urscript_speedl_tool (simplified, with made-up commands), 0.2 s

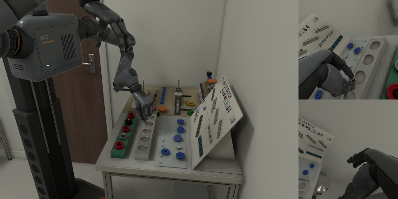R -119 156 731, 0 100 0, 89 0 -45, 96, tips 17 -13 122, 29 106 123, 6 107 125, -18 107 121. L -26 556 952, 5 100 -6, -75 8 66, 0, tips 16 -35 124, 24 -58 125, 6 -43 70, -13 -40 62. Base. Camera 645, 0 43 90, 100 0 0

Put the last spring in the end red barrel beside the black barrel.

right: speedl(in_tool([0.000, 0.000, 0.000, 0.00, 0.00, 0.00]), a=5)
right: rq_move(0)
right: set_thumb([0.000, 0.000, 0.000])
right: set_index([0.000, 0.000, 0.000])
right: set_middle([0.000, 0.000, 0.000])
right: set_ring([0.000, 0.000, 0.000])
left: speedl(in_tool([-0.090, 0.202, -0.016, 0.00, 0.00, 0.00]), a=5)
left: rq_move(255)
left: set_thumb([0.000, 0.000, 0.000])
left: set_index([0.000, 0.000, 0.000])
left: set_middle([0.000, 0.000, 0.000])
left: set_ring([0.000, 0.000, 0.000])
set_base([0.000, 0.000, 0.00])
